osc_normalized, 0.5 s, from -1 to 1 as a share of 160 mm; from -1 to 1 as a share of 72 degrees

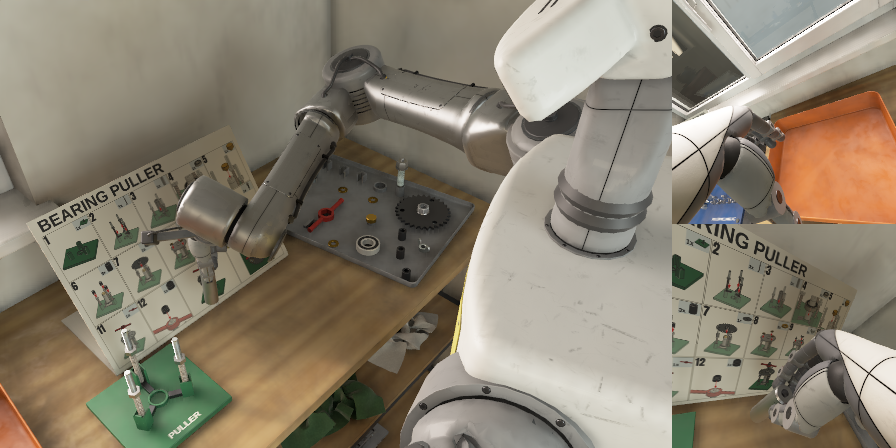R 590 -159 166, 4 3 -100, 60 -80 0, 15, tips 16 34 134, 26 67 135, 6 65 135, -11 47 60. L 596 375 341, -1 0 -100, -99 -11 0, 104, tips 9 10 133, 25 -112 135, 6 -113 135, -11 -113 131. Base. Camera 88 408 854, 33 -70 -63, -91 -42 0

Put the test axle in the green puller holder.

[0.008, 0.757, 0.029, -0.003, 0.001, -0.014, 0.99, -0.006, 0.000, 0.000, 0.000, 0.000, 0.000, 0.000, 0.000, 0.000, 0.000, 0.000, 0.000, -0.001, 0.005, -0.001, 0.000, 0.000, 0.000, -1.00, 0.000, 0.000, 0.000, 0.000, 0.000, 0.000, 0.000, 0.000, 0.000, 0.000, 0.000, 0.000, 0.000, 0.000, 0.000]
